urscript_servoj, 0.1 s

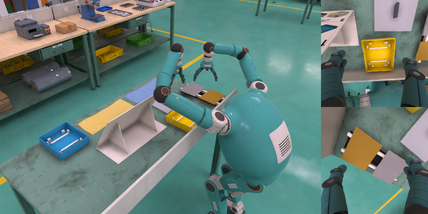R joints 138 70 -70 106 118 -105 31, 446 -148 171, -1 0 -100, 76 66 -1, 126, tips 0 -75 144, 12 77 144, -12 77 144. L joints 146 71 -68 97 -57 115 -22, 438 176 252, 0 0 -100, 0 -100 0, 126, tips 0 75 145, 12 -74 147, -12 -74 147. Torso joints 330. Base. Camera -486 1208 1052, 59 -57 -57, -70 -72 0
servoj([2.4057, 1.2141, -1.2153, 1.8486, 2.0612, -1.8372, 0.5480]) # right
rq_move(0) # right
set_thumb([0.000, -0.075, 0.144]) # right
set_index([0.012, 0.077, 0.144]) # right
set_middle([-0.012, 0.077, 0.144]) # right
servoj([2.5508, 1.2361, -1.1936, 1.6902, -0.9964, 2.0094, -0.3809]) # left
rq_move(0) # left
set_thumb([0.000, 0.075, 0.145]) # left
set_index([0.012, -0.074, 0.147]) # left
set_middle([-0.012, -0.074, 0.147]) # left
set_torso([0.330])
set_base([0.000, 0.000, 0.0000])

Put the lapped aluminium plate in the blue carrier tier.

servoj([2.3722, 1.2006, -1.2495, 1.7834, 1.9915, -1.8115, 0.6142]) # right
set_thumb([0.000, -0.083, 0.141]) # right
set_index([0.012, 0.082, 0.142]) # right
set_middle([-0.012, 0.082, 0.142]) # right
